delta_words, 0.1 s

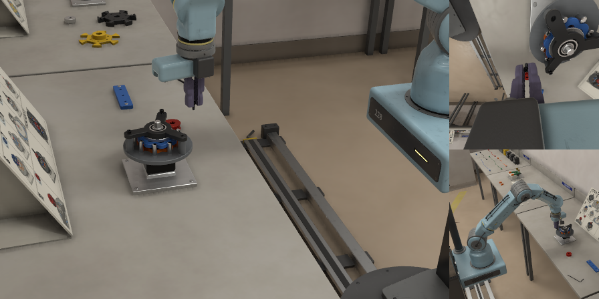R -39 600 1241, 0 100 -1, -89 0 -46, 7. Base. Camera 743, 1 49 87, 100 -2 0

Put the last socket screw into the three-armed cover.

R left 4 near 16 ccw 8 close 2 B500500500
